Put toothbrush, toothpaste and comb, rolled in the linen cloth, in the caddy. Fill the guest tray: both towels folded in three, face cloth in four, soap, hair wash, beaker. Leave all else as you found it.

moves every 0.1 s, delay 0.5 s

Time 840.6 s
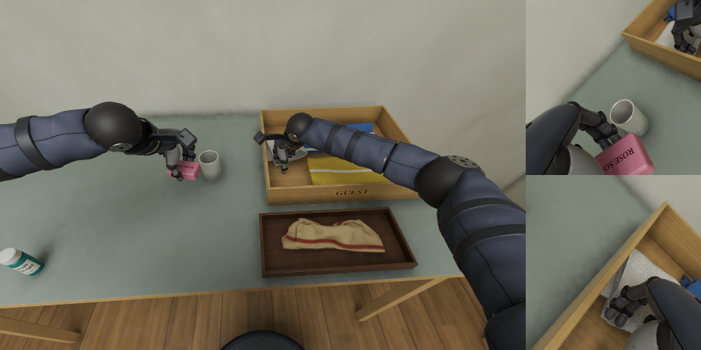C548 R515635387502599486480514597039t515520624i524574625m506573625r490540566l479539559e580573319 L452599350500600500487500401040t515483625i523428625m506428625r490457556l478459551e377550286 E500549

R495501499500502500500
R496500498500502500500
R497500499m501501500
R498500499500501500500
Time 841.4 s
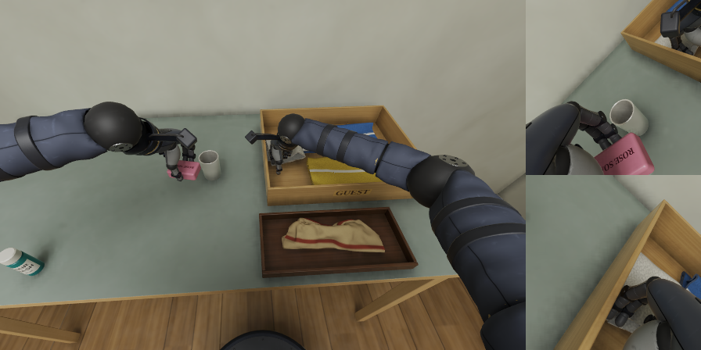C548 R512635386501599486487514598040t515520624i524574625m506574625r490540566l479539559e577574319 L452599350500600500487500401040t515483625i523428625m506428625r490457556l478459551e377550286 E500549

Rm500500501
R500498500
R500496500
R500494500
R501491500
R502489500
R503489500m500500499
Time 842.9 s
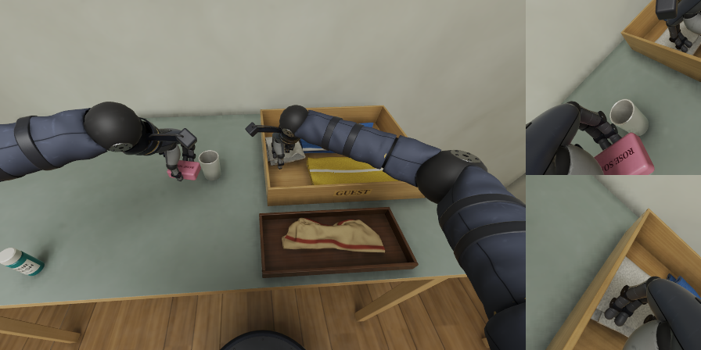C548 R514626386501599490489510599040t515520624i524574625m507575625r490540566l479539559e583569319 L452599350500600500487500401040t515483625i523428625m506428625r490457556l478459551e377550286 E500549

R512486499502501500500
R508490499
R505494500
R501498500500500500500
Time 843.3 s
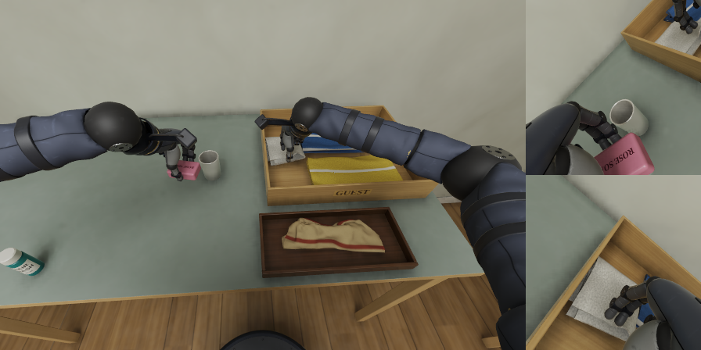C548 R520617386500600496491504600040t515520624i524574625m507575625r490540566l479539559e589566317 L452599350500600500487500401040t515483625i523428625m506428625r490457556l478459551e377550286 E500549

hold
hold
hold
hold
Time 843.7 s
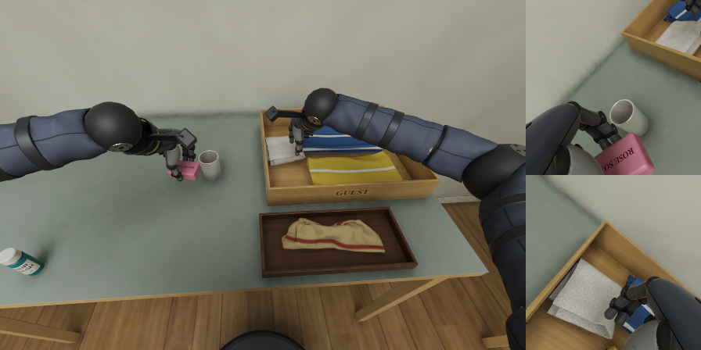C548 R526610385500600499493501600040t515520624i524574625m507575625r490540566l479539559e595564315 L452599350500600500487500401040t515483625i523428625m506428625r490457556l478459551e377550286 E500549

R507498497 L507499502
R516496495500501500500 L515500506
R526493492e522494488 L525501510
R534492488500502500500e529491483 L533501513500499500500
R541489484500502500500 L540502515500498500500
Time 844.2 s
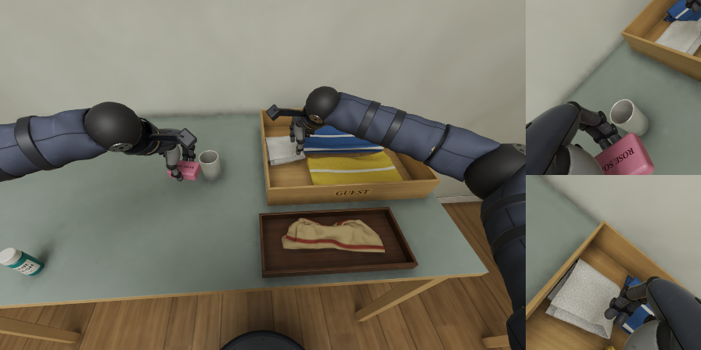C548 R526610386500600499493501600040t515520624i524574625m507575625r490540566l479539559e595564315 L452599350500600500487500401040t515483625i523428625m506428625r490457556l478459551e377550286 E500549

R545488481500503500500 L543504517501498500500
R546486482500503500500 L544505519501498500500
R545487483499502500500 L543505519500498500500e540500529
R542488484499502500500 L541505518500498500500
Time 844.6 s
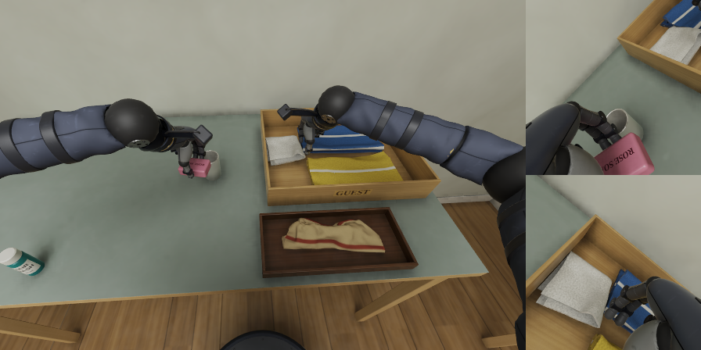C548 R536608382500600500494500600040t515520624i524574625m507575625r490540566l479539559e604561311 L462600354500600500488500401040t515483625i523428625m506428625r490457556l478459551e385550295 E500549

R539489484500503500500 L540506516
R537489485500503500500 L538507515501498500500
R536489486499503500500 L535507515501498500500
R534492486499503500500e517491473 L533508514501498500500
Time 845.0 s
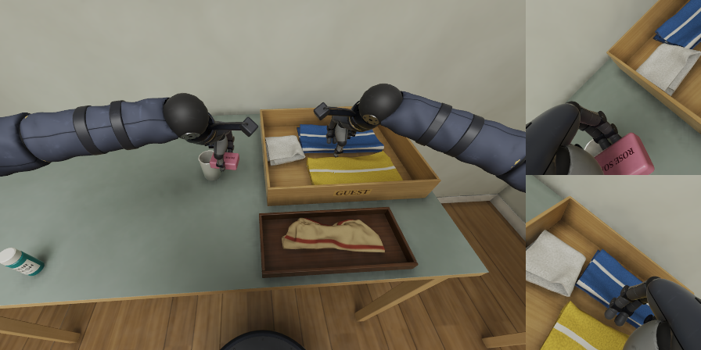C548 R556602375500600500498500600040t515520624i524574625m507575625r490540566l479539559e618559299 L480602362500600500491500400040t515483625i523428625m506428625r490457556l478459551e401551310 E500549

R531493486500502500500 L532508512
R527494486500502500500 L530508511500498500500
R524496487500503500500 L528508511e533504506
R522497488 L527509511501498500500e531503504
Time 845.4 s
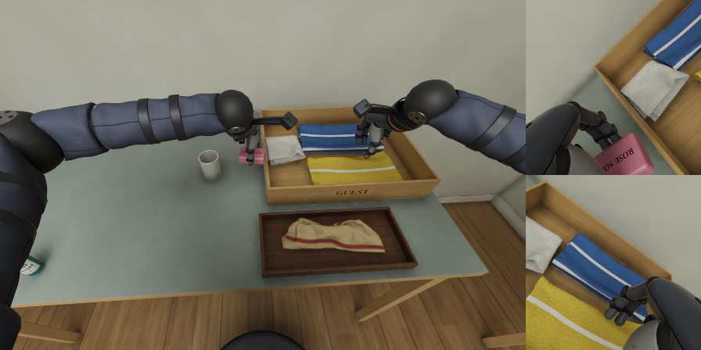C548 R572597369500600500503500600040t515520624i524574625m507575625r490540566l479539559e628556286 L497605370499600500494500400040t515483625i523428625m506428625r490457556l478459551e418553318 E500549

R520497489499502500500 L526511511e532506503
R518497489499502500500 L526514510501498499500e530509501
R517498488 L526516510e531508500
R515498488500501500500 L523517509500498500500
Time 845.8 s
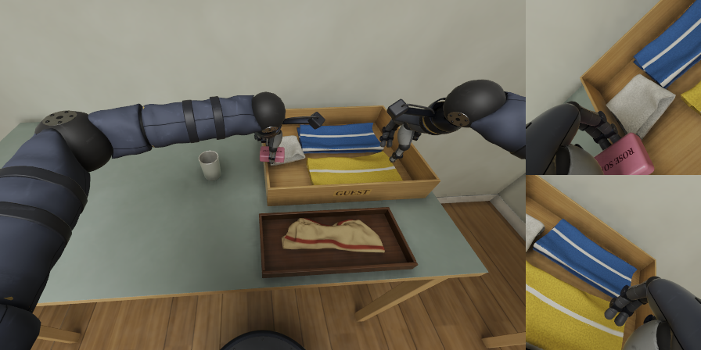C548 R585595363499600500507500600040t515520624i524574625m507575625r490540566l479539559e634554276 L510609375499600499496499400040t515483625i523428625m506428625r490457556l478459551e433555322 E500549

R512498490 L519516508
R508499493500501500500 L513516505501499500500
R504500496 L506516502e509514497
L501516500e504518497
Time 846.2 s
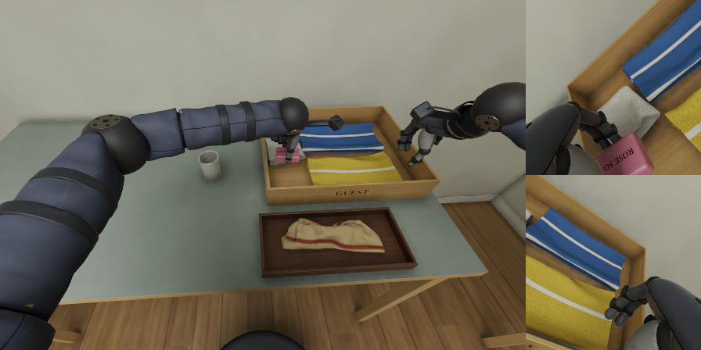C548 R593594358500600499509501600040t515520624i524574625m507575625r490540566l479539559e637553268 L522614380499600500499500400040t515483625i523428625m506428625r490457556l478459551e447558323 E500549

R500500499 L500515500e502515497
L500514500
R501500499 L501514500
L501512500
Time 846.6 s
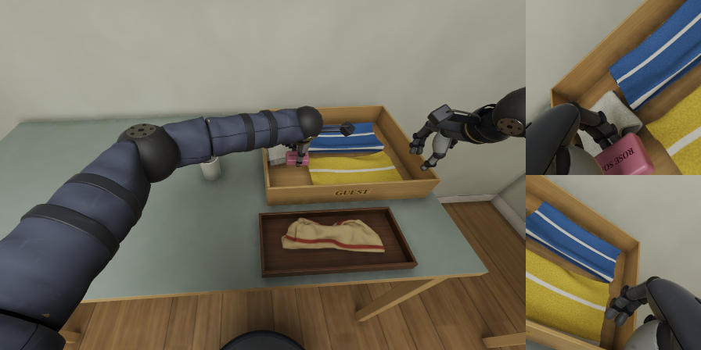C548 R597594355499600500510500599040t515520624i524574625m507575625r490540566l479539559e638552263 L527622383499600500501500400040t515483625i523428625m506428625r490457556l478459551e455563322 E500549

L500510500500499500500
L499507500
L499505499
hold
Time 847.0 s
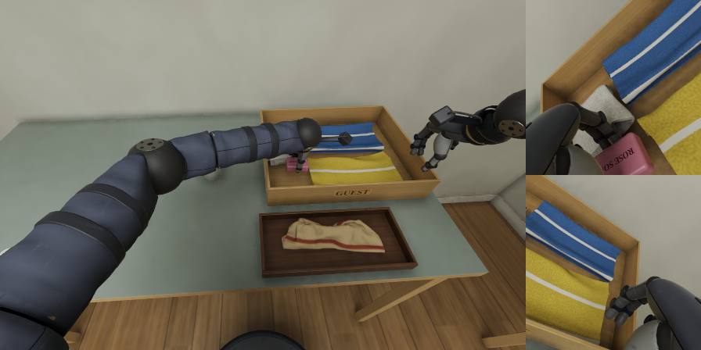C548 R597594355499600500510501599040t515520624i524574625m507575625r490540566l479539559e638552263 L528628383499600501501501400040t515483625i523428625m506428625r490457556l478459551e456568320 E500549

hold
L500500500
hold
hold
